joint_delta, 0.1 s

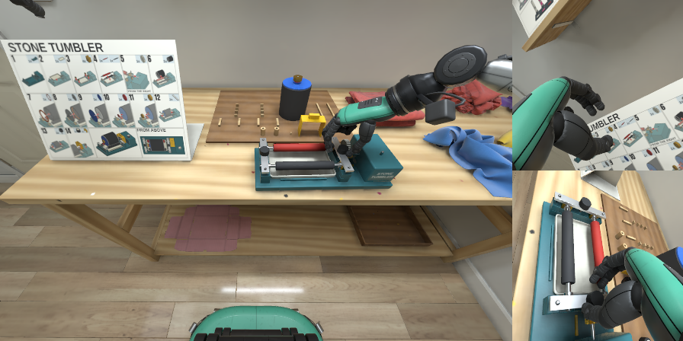R joints 125 69 -108 108 114 -56 -30, 523 -212 80, 0 -1 -100, 47 88 -1, 30, tips 18 23 125, 24 68 125, 7 68 125, -10 40 66, -22 39 60. L joints 146 76 -94 114 64 -73 49, 573 335 353, 48 9 -87, -86 -15 -49, 38, tips 15 -20 125, 24 -73 125, 6 -73 125, -10 -40 66, -21 -39 59. Torso joints 142. Base. Head 0 34. Camera 200 0 373, 65 0 -76, 0 -100 0

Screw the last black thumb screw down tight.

R467476532448575451356483t497501500i500495500m500495500r500500500l500500500 L502501501500502499498499t500500500i500500500m500500500r500500500l500500500 B500500500
